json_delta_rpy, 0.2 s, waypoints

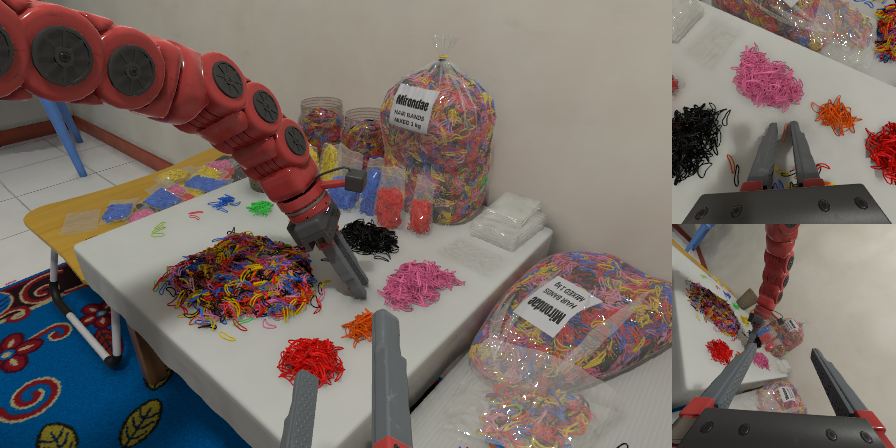R 507 -191 181, 77 63 7, 37 -53 76, 80. L 749 -3 15, 28 -41 -87, -83 -56 0, 18. Camera 326 -356 440, 63 59 -51, 68 -73 -1

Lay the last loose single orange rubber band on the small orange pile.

{"right": {"position": {"x": 0.2, "y": 0.1, "z": -0.1}}, "left": {"position": {"x": -0.7, "y": 0.0, "z": -2.7}, "rotation": {"roll": 0.1, "pitch": 0.1, "yaw": 0.0}, "grip": 0.20}}
